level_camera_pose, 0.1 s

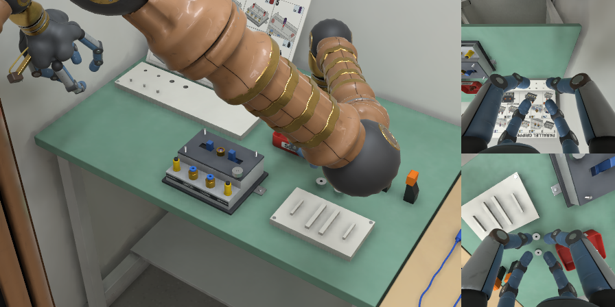R 190 999 1145, 0 100 0, 26 0 97, 38, tips 0 -29 178, 29 0 179, 0 29 179, -29 0 179. L -332 880 1279, 26 88 39, -94 33 -12, 50, tips 0 35 179, 35 0 179, 0 -35 179, -34 0 179. Base. Camera 1102, 0 66 75, 100 0 0
R548750536500600500526500597038t500500500i500500500m500500500r500500500 L417720570526588539406533488050t500500500i500500500m500500500r500500500 B500500500

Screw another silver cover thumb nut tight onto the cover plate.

R550753537499600500512500599038 L417720570526588539406533488049t500500499
